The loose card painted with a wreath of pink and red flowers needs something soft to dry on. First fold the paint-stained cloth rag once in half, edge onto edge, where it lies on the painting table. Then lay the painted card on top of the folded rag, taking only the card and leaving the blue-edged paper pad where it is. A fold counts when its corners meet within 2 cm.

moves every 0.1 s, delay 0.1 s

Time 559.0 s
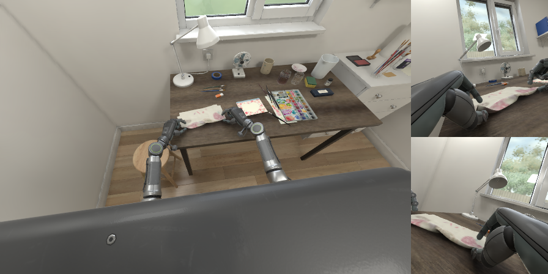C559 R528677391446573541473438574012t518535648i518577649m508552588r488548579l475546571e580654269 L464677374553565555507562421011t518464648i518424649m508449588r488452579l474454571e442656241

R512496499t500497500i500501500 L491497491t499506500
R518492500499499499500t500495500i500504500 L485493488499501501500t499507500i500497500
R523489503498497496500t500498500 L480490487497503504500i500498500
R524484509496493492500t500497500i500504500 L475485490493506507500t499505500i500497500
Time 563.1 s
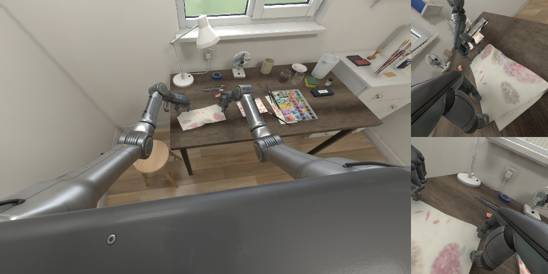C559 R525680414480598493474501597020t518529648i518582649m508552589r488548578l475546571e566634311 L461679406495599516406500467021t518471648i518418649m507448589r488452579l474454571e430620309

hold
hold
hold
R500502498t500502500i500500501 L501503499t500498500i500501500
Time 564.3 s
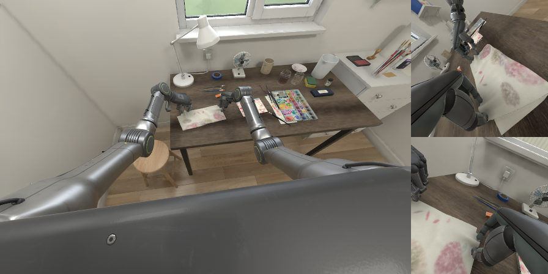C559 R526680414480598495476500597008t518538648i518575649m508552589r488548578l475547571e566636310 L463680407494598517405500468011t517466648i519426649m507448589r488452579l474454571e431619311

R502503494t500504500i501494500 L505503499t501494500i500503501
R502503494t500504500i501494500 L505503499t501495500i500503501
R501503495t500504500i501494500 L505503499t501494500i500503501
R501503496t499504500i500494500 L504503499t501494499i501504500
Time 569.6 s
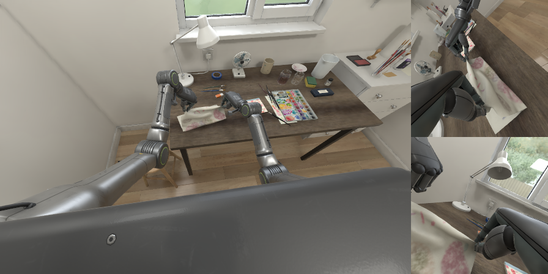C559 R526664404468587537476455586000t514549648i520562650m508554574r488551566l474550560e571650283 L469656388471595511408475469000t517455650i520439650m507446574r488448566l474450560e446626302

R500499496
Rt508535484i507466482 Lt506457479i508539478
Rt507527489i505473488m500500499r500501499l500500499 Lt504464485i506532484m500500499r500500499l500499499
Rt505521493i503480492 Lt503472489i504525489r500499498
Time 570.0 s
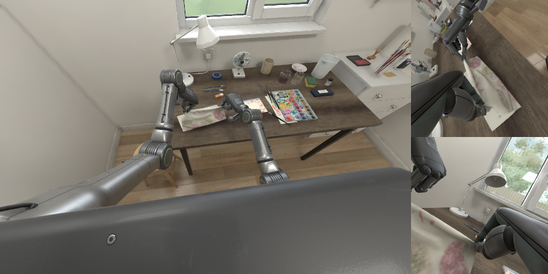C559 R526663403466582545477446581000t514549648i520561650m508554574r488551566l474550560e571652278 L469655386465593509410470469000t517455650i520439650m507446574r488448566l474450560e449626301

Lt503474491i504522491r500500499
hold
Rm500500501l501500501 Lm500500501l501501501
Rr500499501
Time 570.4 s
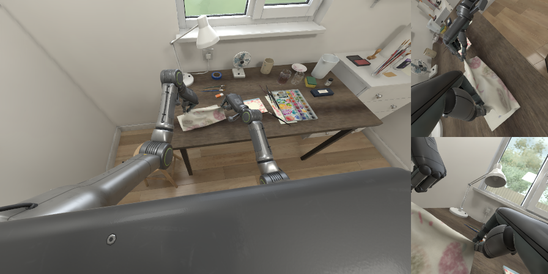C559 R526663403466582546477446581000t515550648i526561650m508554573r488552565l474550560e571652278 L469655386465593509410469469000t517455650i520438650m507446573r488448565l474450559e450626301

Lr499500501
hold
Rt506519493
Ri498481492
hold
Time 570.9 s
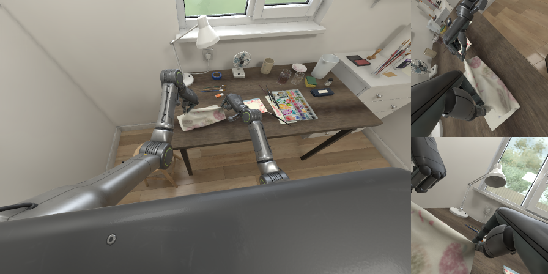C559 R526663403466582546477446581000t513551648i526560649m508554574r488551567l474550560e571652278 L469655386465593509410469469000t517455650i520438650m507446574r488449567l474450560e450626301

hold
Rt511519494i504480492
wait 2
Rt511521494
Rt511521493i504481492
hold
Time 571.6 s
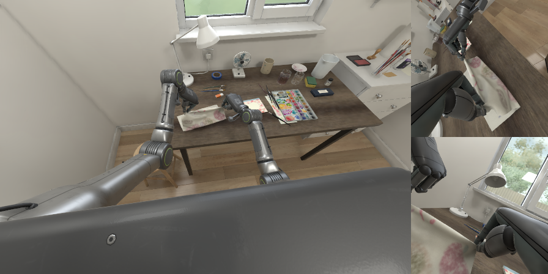C559 R526663403466582546477446581000t509551648i520559649m508554574r488551567l474550560e571652278 L469655386465593509410469469000t517455650i520438650m507446574r488449567l474450560e450626301

R498499500i504480492 L498500501500501501500
R496499502501500500500 L497501503499501502500
R493500506503500501500 L494504509498501505500
R490502509504501501500 L492507514498500509500
R488504512506502501500 L490511517497500512500
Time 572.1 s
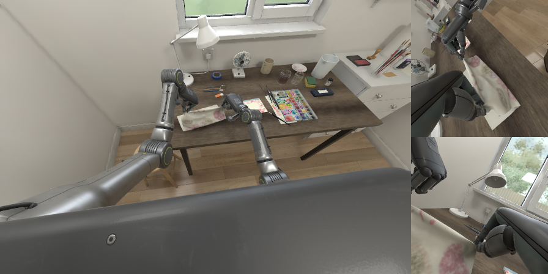C559 R525663404466582546477445580000t509551648i520559649m508554574r488551567l474550560e570652278 L469656387463593508410467470000t517455650i520438650m507446574r488449567l474450560e449625303

R486505514507503502500 L490515519497501514500t504470489i505526489
R486507514507503502500 L490517519497501514500t504467486i506530486
R486508514507503502500 L490519517497501515500t505463484i507534483
R487509512508503502500 L492519514497501515500t505459481i507537480
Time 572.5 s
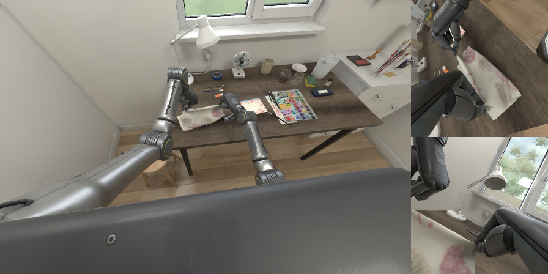C559 R521665409465578553480439577000t509551648i520559649m508554574r488551567l474550560e566652279 L465661394450587504416453472000t517455650i520438650m507446574r488449567l474450560e450618308

R489508510508503502500t511523492i504479491 L494519511497501514500t506456478i508540477
R492507506507503501500 L496515507498501512500t507454477i509542476
R495504504505502501500t512527490i505475488 L497510504498501510500t506454477
Rt511521493i504481492 L499505501499501507500
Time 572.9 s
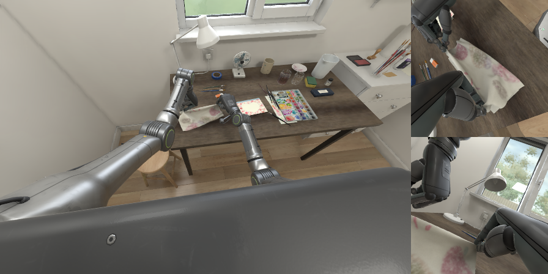C559 R517668413465572560484433572000t509551648i520558649m508554574r488551567l474550560e561651280 L462667398437578501425439475000t517454650i520438650m507446574r488449567l474450560e453610314

R499500500502501500500
R499500499501501500500 Lt506457479i508539478
Lt505464485i507532484m500500499r500499499l500500499
R499499499 Lt504472489i505525489r500499498l500499499
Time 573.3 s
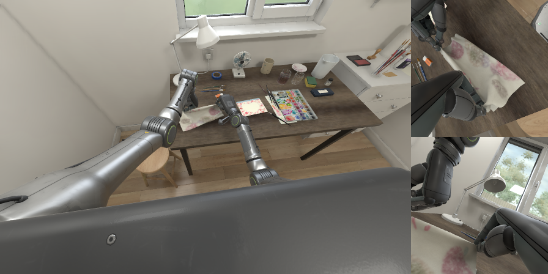C559 R517669414466570562485431570000t508551648i520558649m508554574r488551567l474550560e560651280 L462668398432573500429434476000t517454650i520438650m507446574r488449567l474450560e455607316

Lt503475491i504522491r500500499
hold
Lm500500501l501501501
L498499498
Lr500500501
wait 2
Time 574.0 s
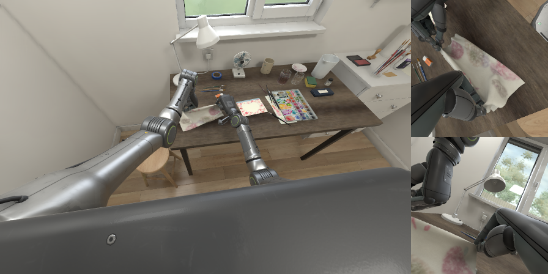C559 R517669414466570562485431571000t508551648i520558649m508554574r488551567l474550560e560651280 L462668398432574501429434476000t517454650i520438650m507446574r488449566l474450560e455607316

hold
R500496497 L500495497500499497500
R501493495 L500491495499499494500
R502487492 L501484492499498490500
R504481488 L502477488498497487500
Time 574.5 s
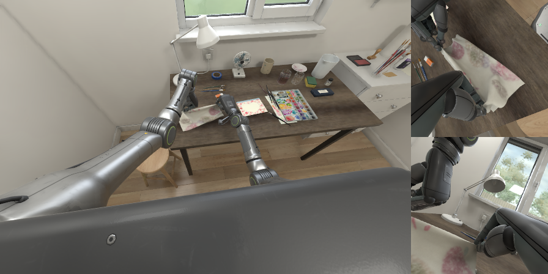C559 R517668413466570562485431571000t508551648i520558649m508554574r488551567l474550560e560652279 L462667398434575500427436476000t517454650i520438650m507446574r488448567l474450560e454608315

R507474483 L505470483497496484500t503473490i504525490
R509470477 L507465478497496483500t504469488i505529487m500501500
R512469473 L510462474497496483500t504465485i506532484
R513470469 L511463471496496483500t505461482i507535482
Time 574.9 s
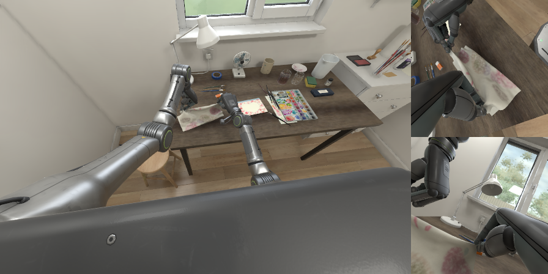C559 R519661408466571562485431571000t508551648i520558649m508554574r488551567l474550560e562653275 L464660394447585496418448474000t517455650i520439649m507446574r488448567l474450560e450613313

R515476466t511525491i504477490 L513466467496495483500t506457480i508538479
R516483464t512529489i505474487 L514472464496495483500t507454477i509542476
R516495464t512533486i506470484 L514480462496496483500
R515504465t513536484i506468482 L514488462496496483500
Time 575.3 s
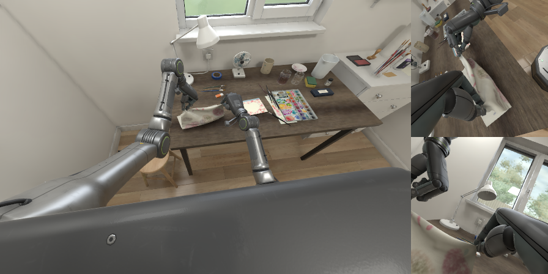C559 R524653398466570562485431570000t508551648i521557648m508554574r488551567l474550560e565655267 L469649384465593492411464471000t517454650i520438650m507447574r488448567l474450560e447619309

R512511471t515539482i507467480 L512496466496497486500
R509514477t514530484i505479485 L510502472497498490500
R506512485m500498501 L508505480
R503510490i504481486 L505505486
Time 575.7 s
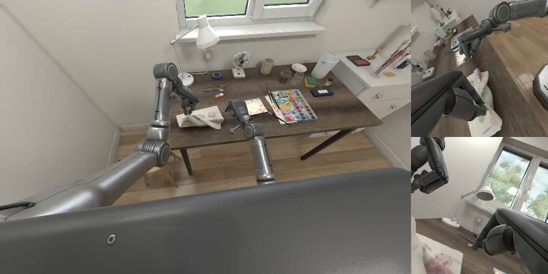C559 R529656389466570563485431570000t508562643i523542642m508556574r488551567l474550560e568657257 L474647373480597488408478469000t516454650i520438650m507447574r488448567l474450560e446626302

Rt509488505i496519508m500497504r500499502l501499502 Lt505461482i507536481r500500499
R500502497t512516492i502493496 L501501496t504468487i505529486m500499498r500499498l500499499
Rt512518491i502489494m500498503 Lt503475491i504522491m500499499
Rt511513495i501493497m500500498r499501497l500501498
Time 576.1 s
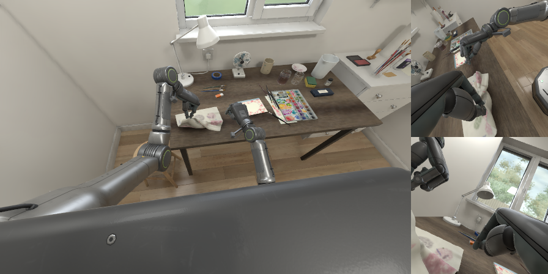C559 R529658386466570562485431570000t509560644i523546643m508554575r488550568l475549562e568657254 L475648370482598487407479469000t517454650i520438650m507446574r488448566l474450560e448628300

Rt508488505i497518506r499501497 Lm500500501r500500501l501500501
Rt508487505i498517506m500499504r500499502l500499502 Lr500501501l501501501
Ri498516505m500498509r500498507l501497506
Rt508495502i500511504m500498507l501498505
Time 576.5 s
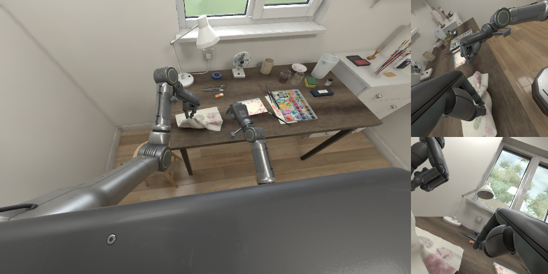C559 R529658386466570562485431571000t509558644i522548644m507554575r488551567l474550561e568657254 L475648370482598487407479469000t517454650i520438650m507446574r488448566l474450560e448628300

Rt507495502r500500503
Ri500511505
R499499499499500500500t506493503i502510505r500500499
R498499498497500501500t504486504i501518507m500500502r500499501l501500501
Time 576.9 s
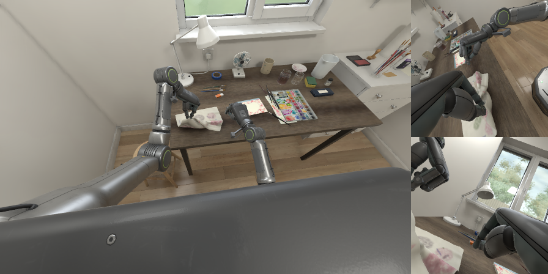C559 R529658386466571562485431571000t510559644i523549644m507552581r488549573l474547566e568657254 L476648370482598487407479469000t517454650i520438650m507446574r488449566l474450560e448628300

R496499496493501501500t502473504i500529506m500500503r500500502l501499503
R493500493487503502500t502468503i499533504m500500506r500501504l500499505
R490502490482505502500t503476501i499524500m500500505r500500502
R487504488479506503500t503488500i498512499r500500502l500500502
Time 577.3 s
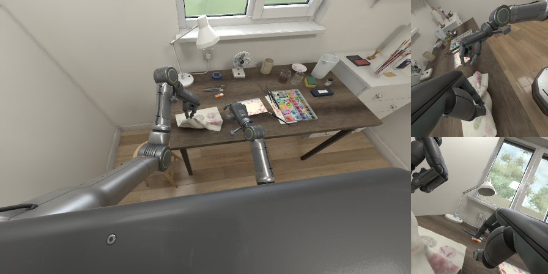C559 R528659385466575556488437577018t512530648i523581650m507552586r488549576l475546570e567657255 L475648370482598487407479469000t517454650i520438650m507446574r488449566l474450560e448628300

R487506486478507503500t503496500i498504499r500499502
R486508486478507503500t502500500i497501500
R487510486478507503500i497500500
R487512487477506503500t501501500r500499501
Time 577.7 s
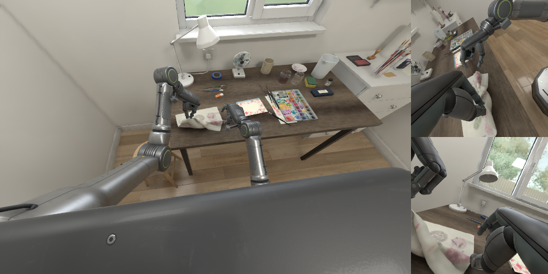C559 R524662380466586539496457590029t516523648i520588650m507552588r488548578l474546571e560657257 L475648370482598487407479469000t517454650i520438650m507446574r488449566l474450560e448628300

R487514487477506503500i499499500
R488514489477506503500t501500500
R489514490478506503500
R491512492480505502500t501500500i499499500
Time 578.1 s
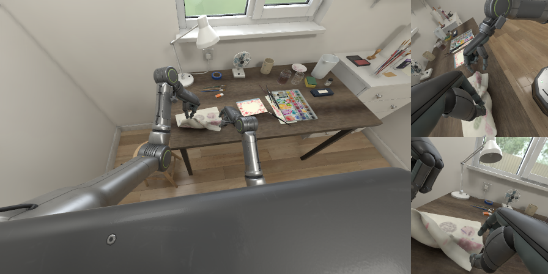C559 R520667375464592518504482598028t517524648i519588650m507552588r488548579l475546571e554656262 L476648370482598487407479469000t517454650i520438650m507446574r488449566l474450560e448628300

R493510493484504502500
R495507495489503501500
R497505496
hold
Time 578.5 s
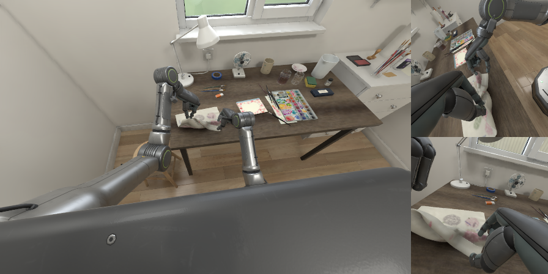C559 R518671373463593504509499600028t517524648i518587650m507552588r488548579l475546571e552655267 L476648370482598487407479469000t517454650i520438650m507446574r488449566l474450560e448628299

hold
R499499499
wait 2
R499505499502500500500
R499511499504500500500
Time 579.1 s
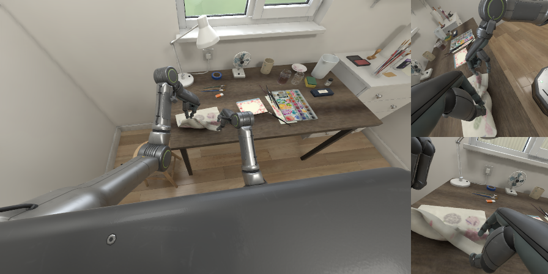C559 R517671373463593503509500600028t517524648i518587650m507552588r488548579l475546571e551655267 L476648370482598487407479469000t517454650i520438650m507446574r488449566l474450560e448628300

R500517498506500500500
R500518498506500499500
R500517498
R500514498503500500500
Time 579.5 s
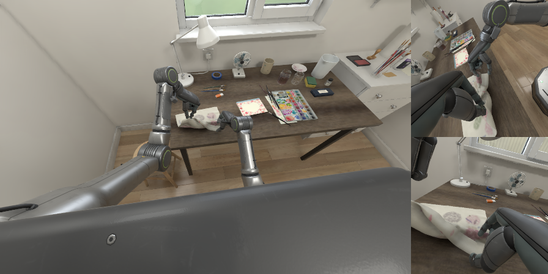C559 R517676373463593508509495599028t517524648i518587650m507552588r488548579l475546571e551656263 L476648370482598487407479469000t517454650i520438650m507446574r488449566l474450560e448628300

R500510498
R500507499t501502500i500497500
R500504500t501504500i501494499
R499504501t501515497i502484496m500500498r500501497l500500498
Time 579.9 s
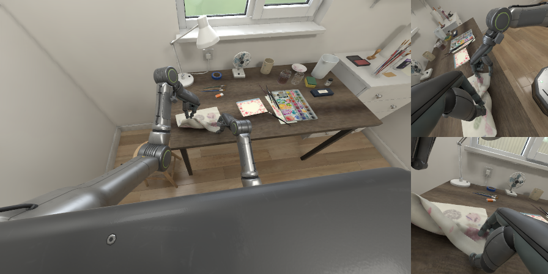C559 R517679373463592510509493599027t518524648i518587650m507552588r488548579l475546571e550656261 L476648370482598487407479469000t517454650i520438650m507446574r488449566l474450560e448628300

R499504503t502529493i503472492m500500496r500500496l501500497
R499503504502500499500t503538487i505467487
R500500504t502529489i504475489m500500496r500500497l501501497
R500498502t501513496i499489496m500500496r500500497l501501497
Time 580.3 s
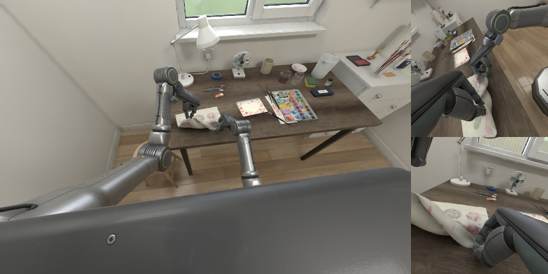C559 R517681373463593510509493599000t520549642i524560643m508552584r488548575l475546568e551656261 L475649370482598487407479469000t517454650i520438650m507446574r488449566l474450560e448628300

R500498502t500505500i495497500m500500496r500500497l501501497
R500498502502500500500t501501501i498499501m500500496r500501497l500501497
R500499503m500500496r500501497l500500497
R500499503502500500500t501500501i500499501r500501497l500500497
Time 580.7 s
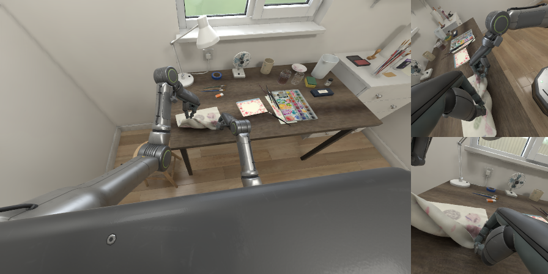C559 R517680375464593511509491599000t518548644i521562645m508552580r489548572l475548564e551656261 L476648370482598487407479469000t517454650i520438650m507446574r488449566l474450560e448628300

R500499503502500500500t501500501i500500501m500501497r499501497l500501498
Rt501499501i500501501
R500500501m500501498r499501498l500501499
R500500500501500500500t500499501r500502499l500501499
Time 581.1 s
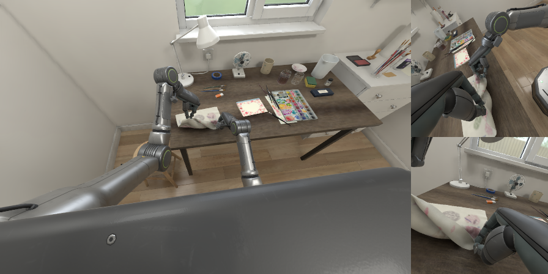C559 R518680376464592513509489599000t518547645i520563647m508553575r488549568l474549561e551656262 L476648370482598487407479469000t517454650i520438650m507446574r488449566l474450560e448628300

R500500500t500498501i499501501m500500501l500501500
Ri499502501m500500502r500501501l501500501
Rt499498501i499502501m500500503r500499502l501499502
Rt499497501m500499503r500499503l501499503
Ri499502501m500499504r500499503l500499503
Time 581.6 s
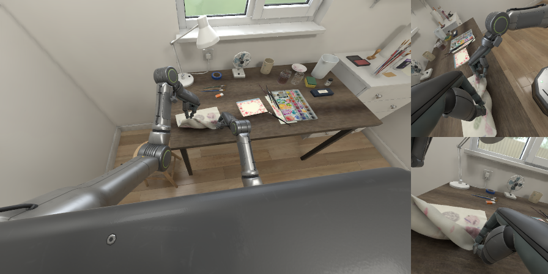C559 R518680376464592514508489599000t519546646i519565648m508553577r488550569l474549562e551656262 L476648370482598487407479469000t517454650i520438650m507446574r488449566l474450560e448628300

Rt499496501m500499504r500499503l500499503
Rt499500500i500497499m500500504r500499503l501499503
Rt500506499i501491497m500500501r500500501l501500501
Rt500511497i502487495m500501497r500501498l500501498
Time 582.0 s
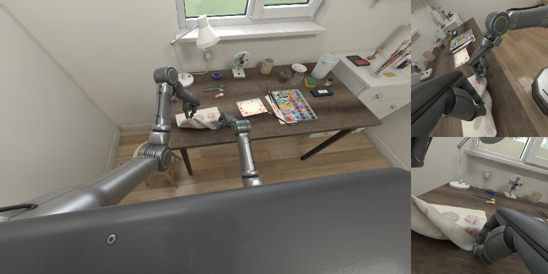C559 R518680376464592514508489599000t519546646i520565648m508552582r488549573l475548566e551656262 L476648370482598487407479469000t517454650i520438650m507446574r488449566l474450560e448628300

Rt501510497m500500496r500501497l500501497
Rt501510496i502489496m500500496r500501497
Rm500500497r500501497l500501497
R500499499m500501497r499501497
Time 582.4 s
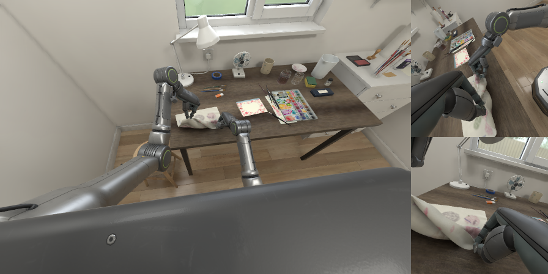C559 R518680376464592514508489599000t519548646i520563648m508552578r488550570l474549563e551656262 L476648370482598487407479469000t517454650i520438650m507446574r488449566l474450560e448628300

R500497499
R500492499m500501498r500501498
R499488500t500505499i501495498l500500499
R500483501t500501500i500499499
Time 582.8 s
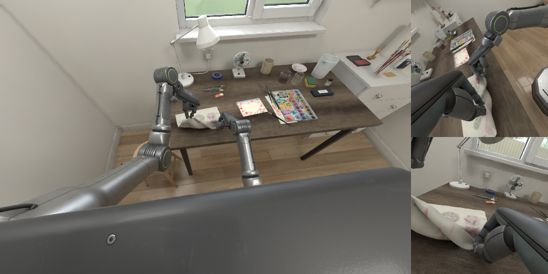C559 R518679376464592514509489599000t519548646i520562648m508554575r488551567l474550561e551656262 L476648370482598487407479469000t517454650i520438650m507446574r488449566l474450560e448628300

R501481502l501500500
R502480503i500498500m500500501r500500501
R502482503t500503499i501497499r499500500
R502487503t499496502i499506502m499498514r500496512l501497510
